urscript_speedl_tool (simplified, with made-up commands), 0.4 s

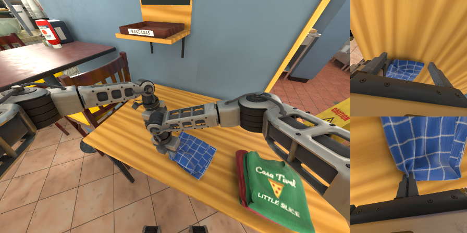R -16 500 257, 22 98 -3, 87 -21 -45, 3. L -64 435 360, 24 96 -13, 47 0 88, 103. Base. Head 0 45. Camera 521, 0 71 71, 100 0 0

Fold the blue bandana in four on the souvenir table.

right: speedl(in_tool([-0.002, 0.001, 0.004, 0.04, -0.03, 0.03]), a=5)
right: rq_move(216)
left: speedl(in_tool([0.000, 0.000, 0.000, 0.00, 0.00, 0.00]), a=5)
left: rq_move(23)
set_base([0.000, 0.000, 0.000])
set_head([0.00, 0.00])
